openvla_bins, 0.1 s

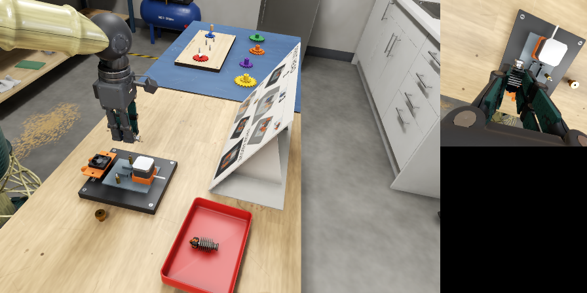R -233 -38 708, -8 75 66, -13 64 -75, 21. Camera 573, 8 -75 -65

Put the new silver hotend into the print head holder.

127 134 122 129 130 130 27
